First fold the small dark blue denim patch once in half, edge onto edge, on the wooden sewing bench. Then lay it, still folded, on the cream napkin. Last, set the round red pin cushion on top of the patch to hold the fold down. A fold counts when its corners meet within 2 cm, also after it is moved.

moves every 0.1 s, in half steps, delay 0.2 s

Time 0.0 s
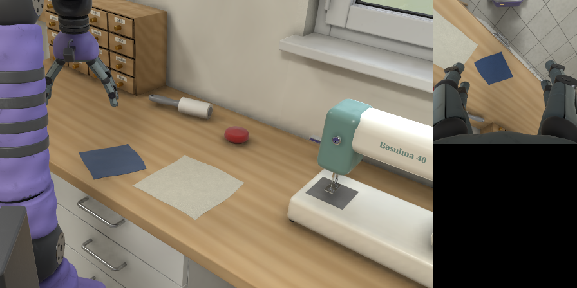C528 R433601482500600500401500487126t518426647i518574647m482574647r482426647e435530399

hold
R500502503500502500500t500506500i500494500m500494500r500506500
R502506504500508500500t500512500i500489500m500489500r500511500
R504514511500514500500t500511500i500489500m500489500r500511500
R506520515500520500500t500509499i500489499m500489499r500511499
R508526519500526500500t500506500i500489500m500489500r500511500
R509530522500530500500t500505500i500489500m500489500r500511500
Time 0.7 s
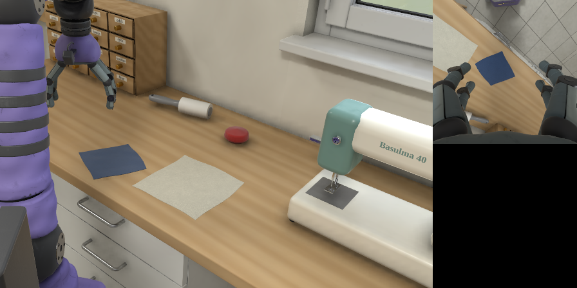C528 R434604484500600500400500497106t518439647i518561647m482561647r482439647e435531402

R511534523500532500500t500506500i500488500m500488500r500512500
R511534526500534500500t500507500i500489500m500489500r500511500
R511534526500536500500t500508500i500489500m500489500r500511500
R511534526500534500500t500508500i500488500m500488500r500512500
R512534524500534500500t500508500i500488500m500488500r500512500
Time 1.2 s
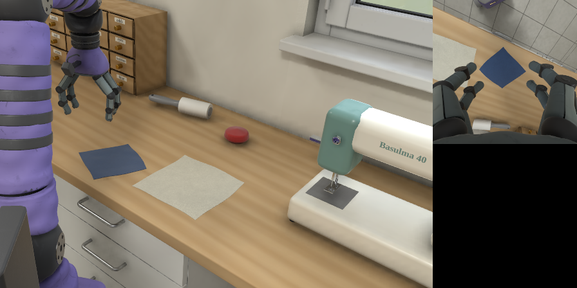C528 R437614491500600499404500529079t518449647i518544647m482544647r482456647e435533410

R512534524503534500500t500509500i500488500m500488500r500512500
R509534524503534500500t500509500i500495500m500495500r500505500
R509534524500534500500t500511500i500495500m500495500r500505500
R511534526500534500500t500512500i500497500m500497500
R511534526500534500500t500503499i500492498m500492498r500508498
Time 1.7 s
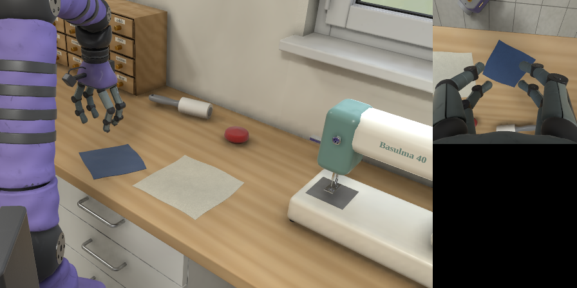C528 R440623497500600500419500559052t518463647i518531647m482531647r482469647e435536418

R509532524500534500500t500512497i500479494m500479494r500521494
R511532523500532500500t500501500i500499500m500499500r500501500
R509530522501530498500t500510498i500492498m500492498r500508498
R506524519501526498500t500498502i500511503m500511503r500489503
R505518514500518500500t500498501
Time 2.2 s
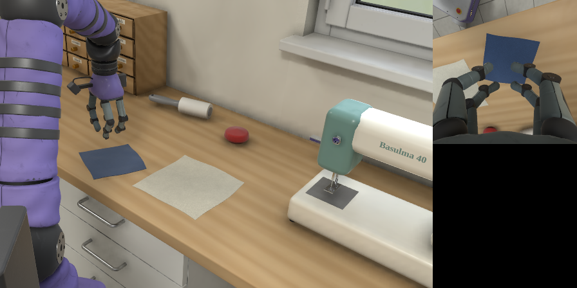C528 R443632504500600500441500581031t518474646i518520645m482520645r482480645e434540427

R506514509502512501500
R504508505502508501500
hold
hold
R501500498
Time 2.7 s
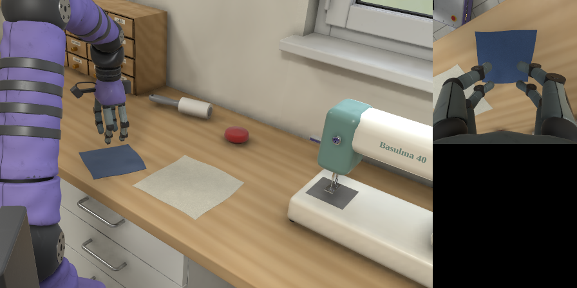C528 R444636507500600500451500587040t518472647i518528647m482528647r482472647e434541430

R500512500
R502528501
R502548501
R502558501
R500556500
R500546500
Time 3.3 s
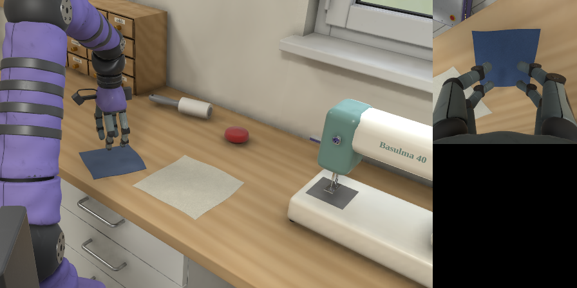C528 R444644507500600500451500587040t518472647i518528647m482528647r482472647e434544434

R500532500
R500522500
hold
R501502498
hold
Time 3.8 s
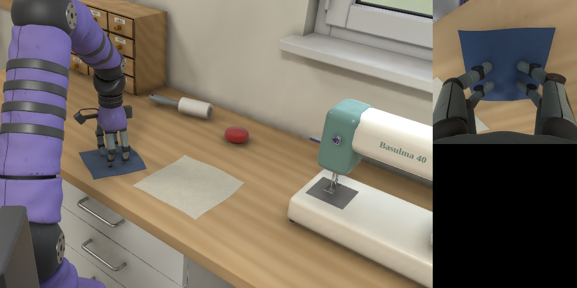C528 R444654507500600500451500587040t518472647i518528647m482528647r482472647e435546438

hold
Rt500505500i500495500m500495500r500505500
R500502500
Rt500505500i500495500m500495500
Rt500505500i500495500m500495500r500505500
Rt500505500i500495500m500495500r500505500
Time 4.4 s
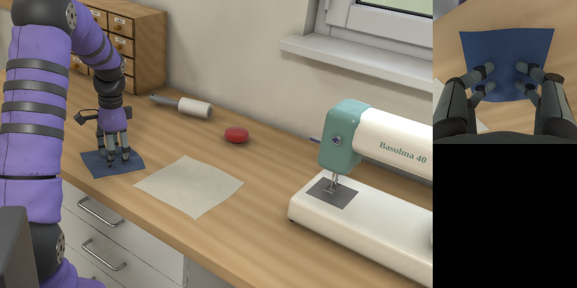C528 R444654507500600500451500587032t518476647i518524647m482524647r482476646e435546437

Rt500505500i500495500m500495500
Rt500505500i500495500m500495500r500505500
Rt500505500i500495500m500495500r500505500
Rt500505500i500495500m500495500
Rt500505500i500495500m500495500r500505500
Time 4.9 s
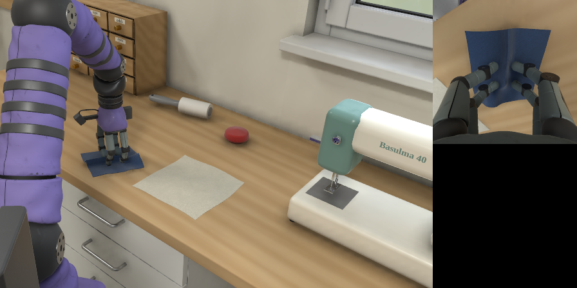C528 R444654507500600500451500587018t518484647i518518647m482518647r482482646e435546437

Rt500505500i500495500m500495500r500505500
Rt500505500i500495500m500495500
Rt500505500i500495500m500495500r500505500
Rt500505500i500495500m500495500r500505500
Rt500505500i500495500m500495500
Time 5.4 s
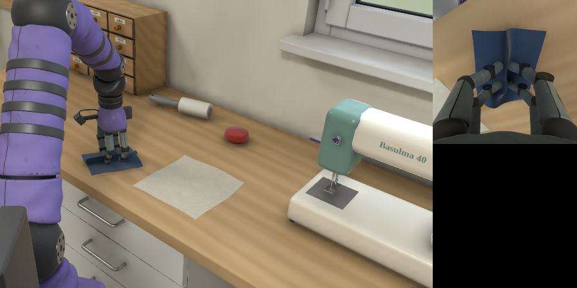C528 R444654507500600500451500587004t518492647i518511647m482511647r482489646e435546438

Rt500506500i500494500m500495500r500505500
Rt500506500i500498500m500495500r500505500
Rt500501499m500494500r500506500
Rm500493499r500508499
Rt500503498i500496498m500496498r500504498
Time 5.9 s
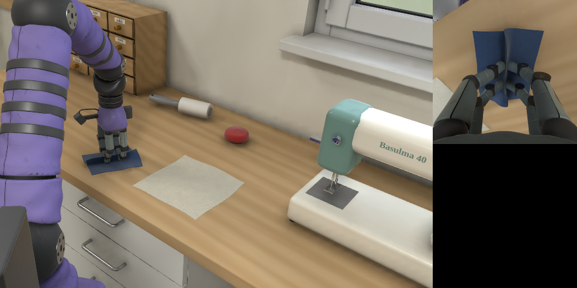C528 R444653507499600500451500587001t518494648i518511648m482508648r482491648e435546437

Rt500509497i500491496m500491495r500509495
Rt500511496i500488495m500488494r500513494
hold
Rr500512495
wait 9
R500502500
hold
hold
hold
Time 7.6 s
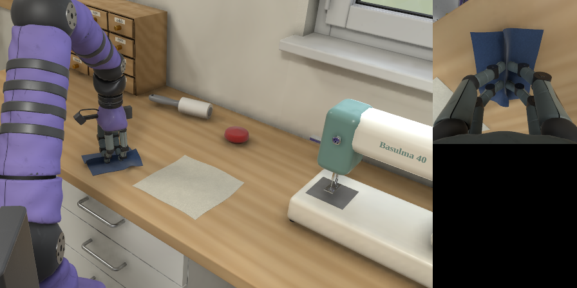C528 R444653507500600500451500587000t518495648i518511648m482507648r482492648e435546437

R500500500
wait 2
R501486498
R501468496
R503454490
R506446485
R514444478
R520448470
R519460472
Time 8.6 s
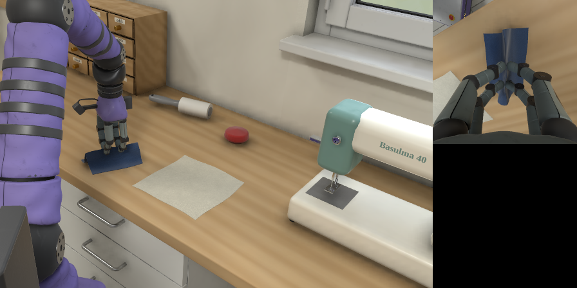C528 R445643504500600500451500587000t518495648i518511648m482507648r482492648e435541430

R514474478
R508488489
hold
hold
hold
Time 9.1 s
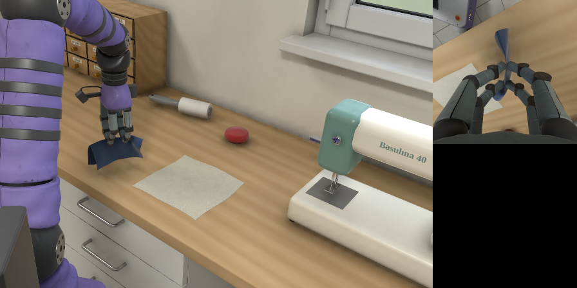C528 R449635499500600500451500587000t518495648i518511648m482507648r482492648e436538424

hold
hold
hold
hold
hold
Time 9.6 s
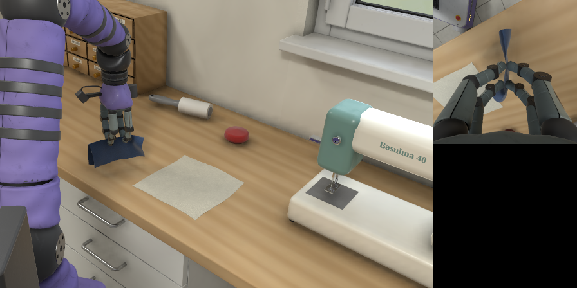C528 R449635499500600500451500587000t518495648i518511648m482507648r482492648e436538424

hold
R494508508
R488516519
R483524530
R479528535
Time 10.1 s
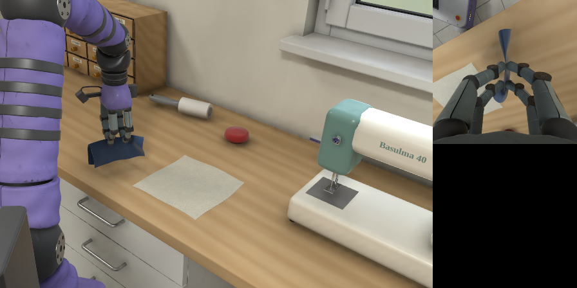C528 R448636500500600500451500587000t518495648i518511648m482507648r482492648e436539426

R479528535497500498500
R483524530492500494500
R487518525484500491500
R489516522478500486500
R488516519473500483500
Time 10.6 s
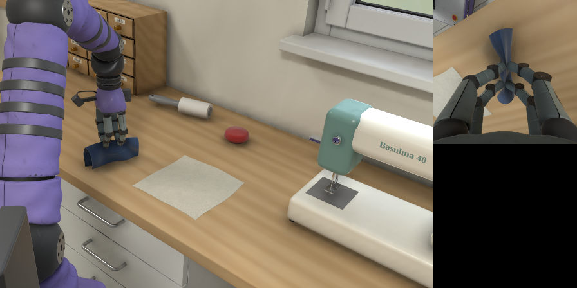C528 R443643508503600495451506587000t518495648i518511648m482507648r482492648e433546438

R487516520470500483500
R489518522470500483500
R489518522470500483500
R487516520472500484500
R490514517474500485500
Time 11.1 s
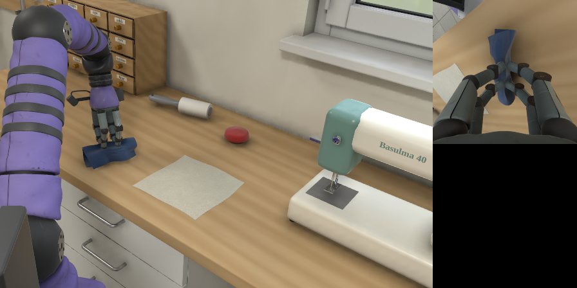C528 R440647514518593469454536581000t518495648i518511648m482507648r482492648e426564457

R492512514476500485500
R493510510481500488500
R494508508486500492500
R496504505491500496500
R499502502495500496500
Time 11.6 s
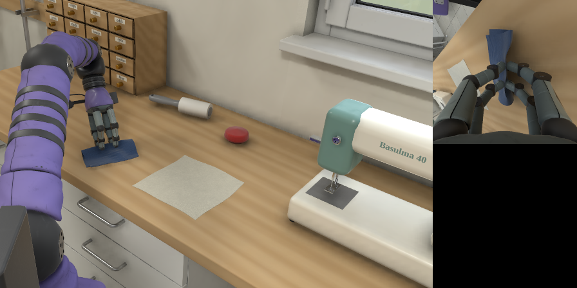C528 R438650517529581449460558571000t518495648i518511648m482507648r482492648e423584468

R501500498498500499500
hold
hold
Rt500509496
R500498500t500502498i500494497m500495497r500505497
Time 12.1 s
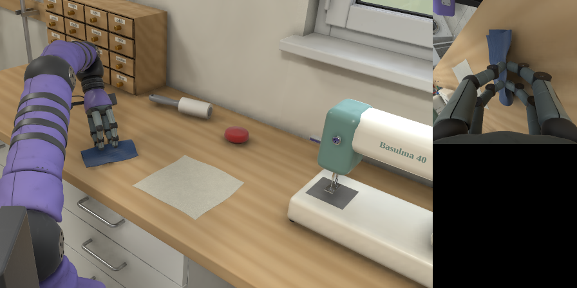C528 R438651518530579446461562569000t518495648i518511648m482507648r482492648e422587469

Rt500489499i500506499m500509499r500492499
Rt500481499i500514499m500517499r500483499
Rt500480500i500516500m500519500r500482500
Rt500488500m500513500r500488500
hold
hold
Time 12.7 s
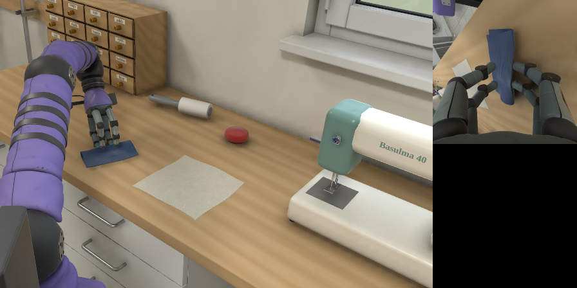C528 R438651518530579446461562569033t518474647i518524647m482524647r482476647e422587469

R499498502i500503500
R495490506m500502500
R494480511
R496476509503500502500i500499500
R498476506506500505500i500499500
R499480502514500508500
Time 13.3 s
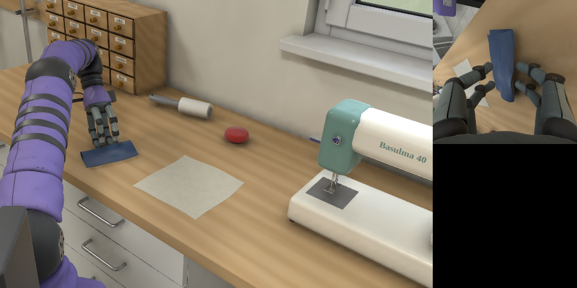C528 R437648519530579447461561569037t518474647i518527647m482526646r482474647e423588470

R501486498522500511500
R502486494526500515500
R504486495530500517500
R504484495531500518500
R503484492531500518500
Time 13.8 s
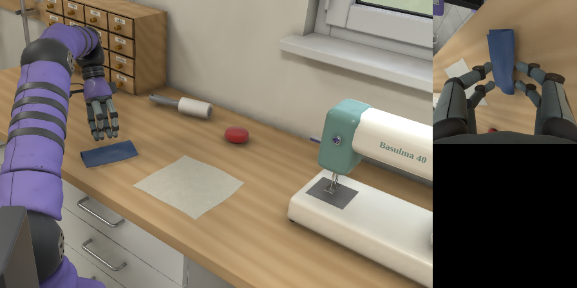C528 R437644520522590462455544578037t518474647i518526647m482527646r482474647e425569460

R503486492530500517500
R502486494528500516500
R504488495526500515500
R504490495520500513500
R502494497513500510500
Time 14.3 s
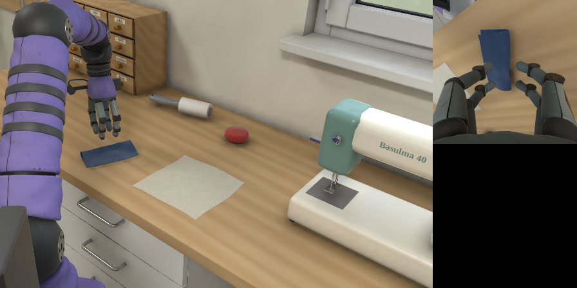C528 R437640519506599490451512586036t518474647i518526647m482527646r482474647e431552445

R501496498511500506500
hold
hold
hold
hold
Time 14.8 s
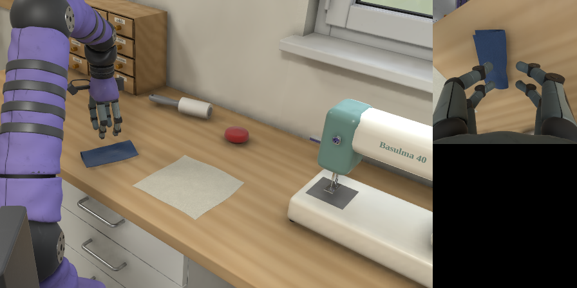C528 R437639518500600500451500587036t518474647i518526647m482527646r482474647e433548440

R501510498497498500500
R500524497494498498500
R500536497492498494500
R498542496492498494500e485520524
R500542497e487518520
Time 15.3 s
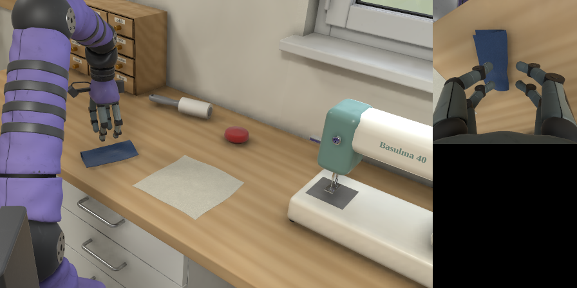C528 R437643518501600497450503586036t518474647i518526647m482527646r482474647e432550443

R500536497
R502526497
R500516500
R497510500
hold
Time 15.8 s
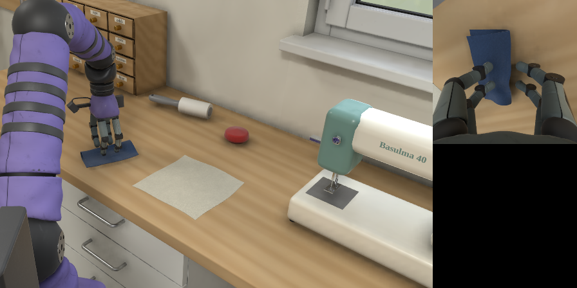C528 R438653517503600494449507586036t518474647i518526647m482527646r482474647e430553447

hold
hold
Rt500503500i500498500m500498500r500503500
Rt500505500i500495500m500496500r500505500
Rt500505500m500496500
Rt500505500i500495500m500496500r500505500
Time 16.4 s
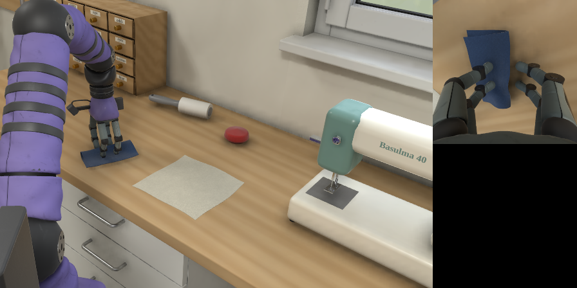C528 R437653518503600494449507586034t518475647i518525646m482526646r482475647e430554447

Rt500505500i500495500m500496500r500505500
Rt500505500m500496500r500505500
Rt500505500i500495500m500496500r500505500
Rt500505500i500495500m500496500r500505500
Rt500505500m500496500r500505500
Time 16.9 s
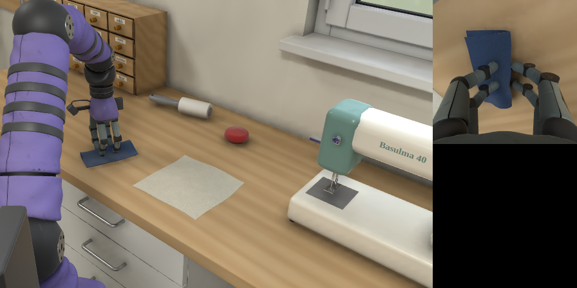C528 R437653518503600494449507586019t518483647i518518646m482520646r482483647e430554447

Rt500505500i500495500m500496500r500505500
Rt500505500i500495500m500496500r500505500
Rt500505500i500495500m500496500r500505500
Rt500505500i500495500m500496500r500505500
Rt500505500i500495500m500496500r500505500
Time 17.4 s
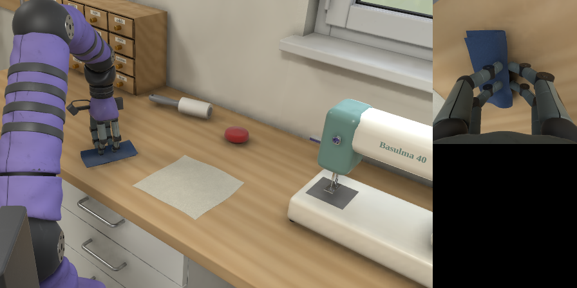C528 R437653518503600494449507586004t518491647i518511647m482514646r482490647e430554447

Rt500506500i500495500m500496501r500505500
Rt500507499i500493499m500496500r500506500
Rt500502499i500497499m500495500r500506500
Rt500502498m500493499r500506499
Rr500504498
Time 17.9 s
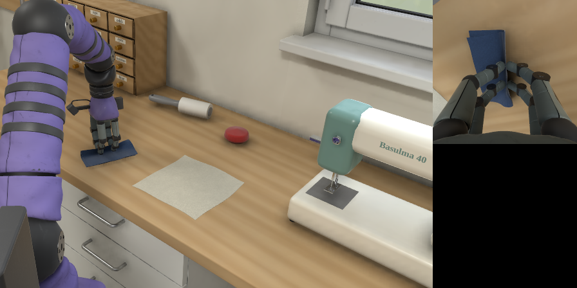C528 R437653518503600494449507586000t518494649i518510648m482511648r482494648e430553447

Rt500505498i500495498m500495498r500506497
Rt500509497i500490496m500490496r500512495
Rt500510496i500488495m500488495r500514494
Rm500488495
hold
hold
R503500500
hold
R500500500
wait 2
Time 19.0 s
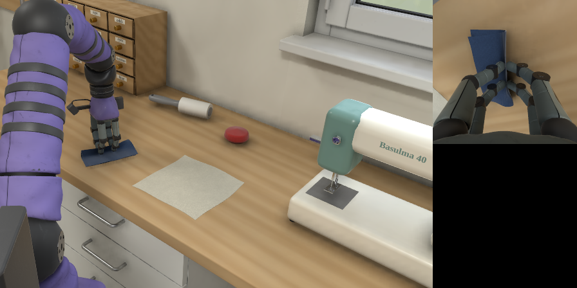C528 R437653518503600494449507586000t518494648i518509648m482510648r482494648e430553447

R500498500
hold
hold
hold
hold
R500498500
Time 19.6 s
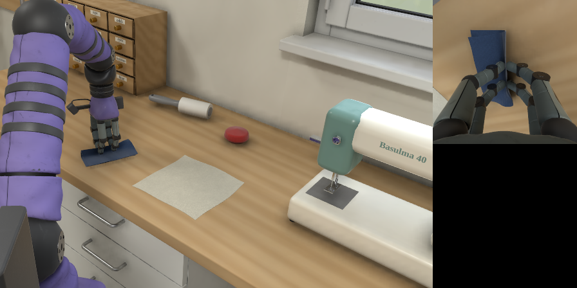C528 R437653518503600494449507586000t518494648i518509648m482510648r482494648e430553447

hold
hold
hold
R500486497
R502470494
R504456491
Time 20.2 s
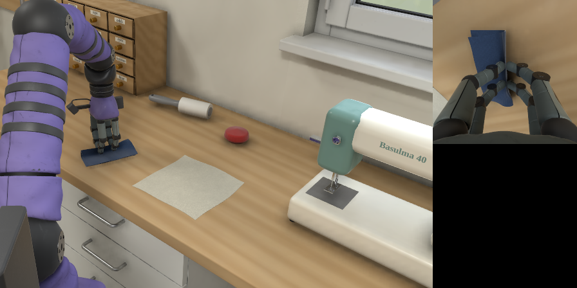C528 R437652518503600494449507586000t518494648i518509648m482510648r482494648e430553446

R507448488
R520444487
R535444483
R552452474
R562466464
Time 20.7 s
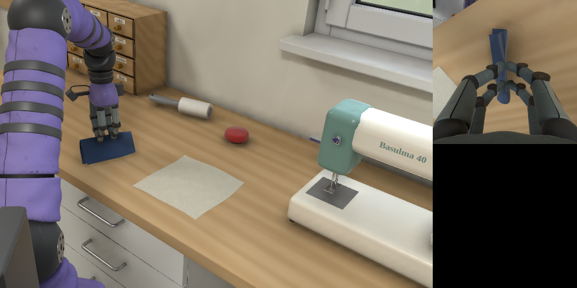C528 R440639515503600495449506586000t518494648i518509648m482510648r482494648e432547439

R571484455502500501500
R578496446
R583500442502500501500
R582502444502500501500
R582502444502498501500
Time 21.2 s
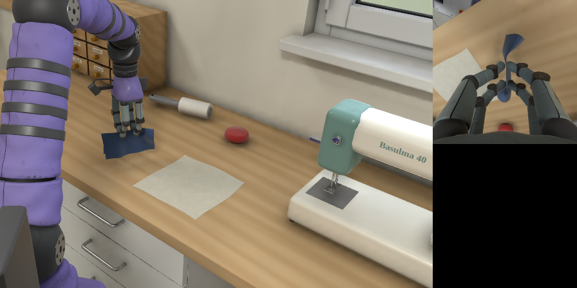C528 R459633503503600496449505586000t518494648i518509648m482510648r482494648e440541429

R582500444502498501500
R583500442502500501500
R582502444
R582502444502500501500
R579502447
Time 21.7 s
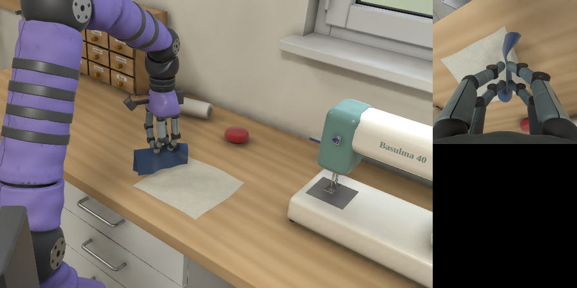C528 R482634487501600498449502586000t518494648i518509648m482510648r482494648e447537420

R571500451503500500500
R558500458
R541500471
R525502483500500500500
R510500493
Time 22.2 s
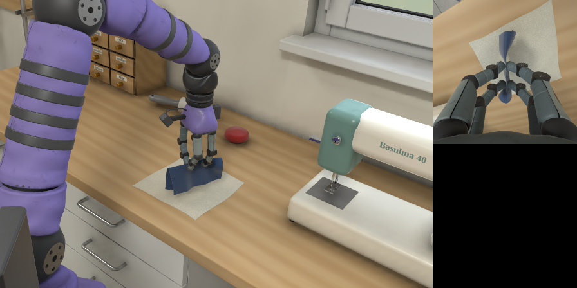C528 R502634473500600500449500586000t518494648i518509648m482510648r482494648e452537416

hold
hold
hold
hold
hold
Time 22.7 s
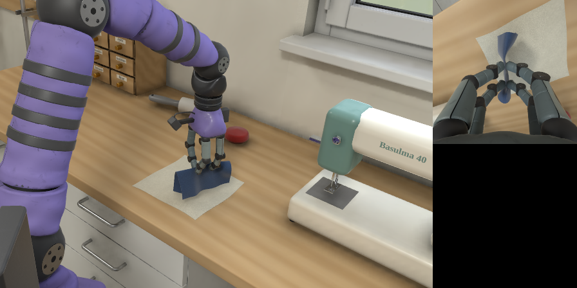C528 R503635472500600500449500586000t518494648i518509648m482510648r482494648e453537416

hold
hold
hold
hold
hold
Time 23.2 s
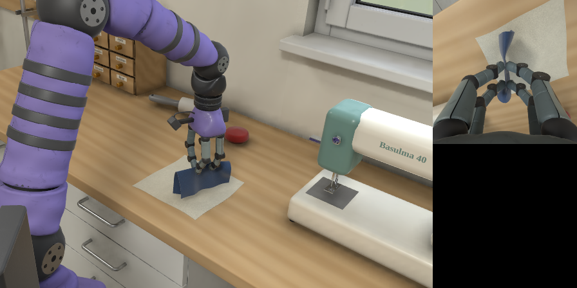C528 R503635473500600500449500586000t518494648i518509648m482510648r482494648e453537417

hold
hold
R498506506
R492516517
R484524528
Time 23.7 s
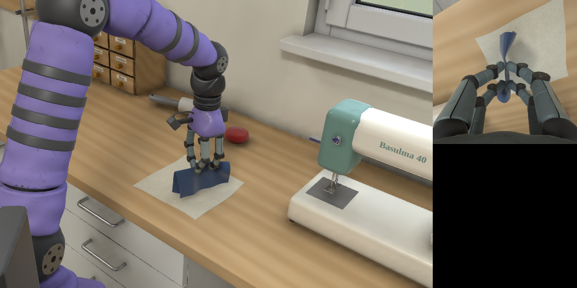C528 R503635472500600500448500586000t518494648i518509648m482510648r482494648e453537417

R479528535
R481528533497500498500
R481524528491500496500
R485518521484500491500
R486514522478500486500
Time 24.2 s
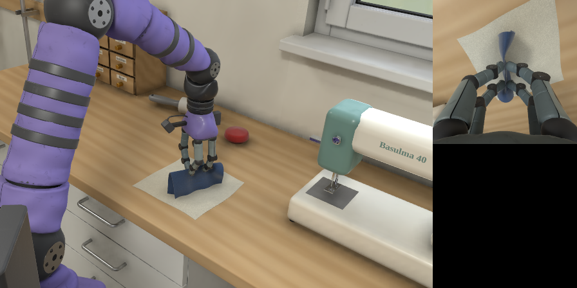C528 R499642481502600497449503586000t518494648i518509648m482510648r482494648e453540425

R485514524473500483500
R486516522472500481500
R486518522470500483500
R487518520470500483500
R488516519473500483500
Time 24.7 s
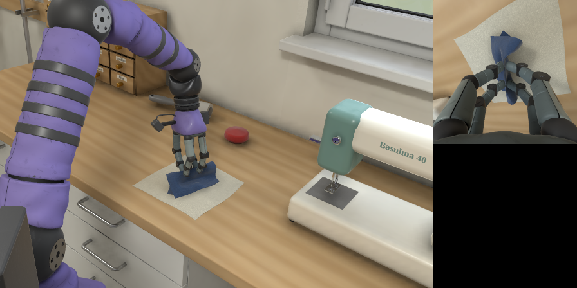C528 R495646486515595474451530582000t518494648i518509648m482510648r482494648e448549441

R490514517473500483500
R492512514476500485500
R494510511481500488500
R495506506486500492500
R496504505491500496500
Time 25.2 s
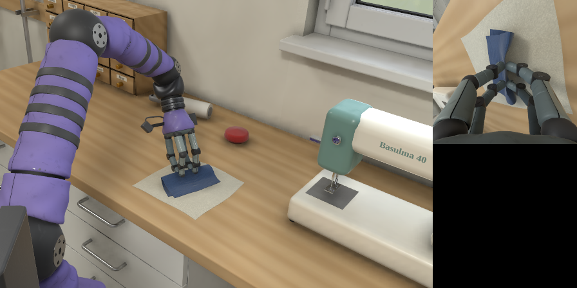C528 R493650490529583452458556571000t518494648i518509648m482510648r482494648e443561454

hold
R500498497498500499500
hold
R500502503
R502502501
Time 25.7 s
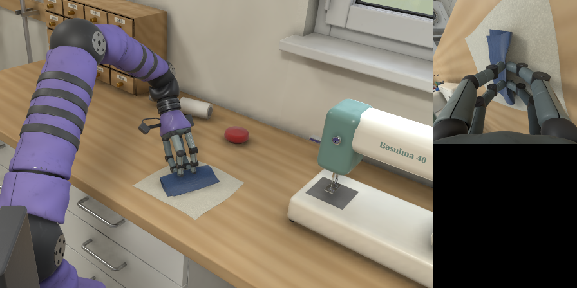C528 R492650491532579447460562568000t518494648i518509648m482510648r482494648e441564456

hold
R501498498
Ri500488495m500489495r500513494
Rt500501498i500496497m500497497r500504497
Rt500485499i500512499m500511499r500486499
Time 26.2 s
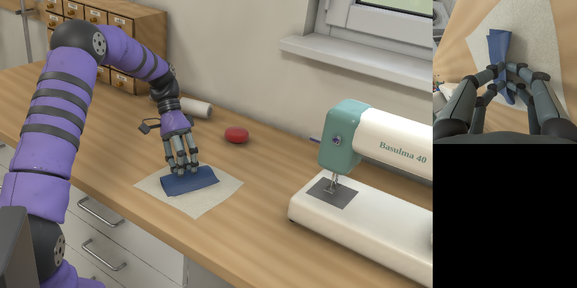C528 R492650491531579447460562568000t518494648i518509648m482510648r482494648e442564457

Rt500478499i500523499m500521499r500474499
Rt500476500i500524500m500522500r500473500
Ri500516500
R497500500m500509500r500492499
R496504502i500507500m500507500
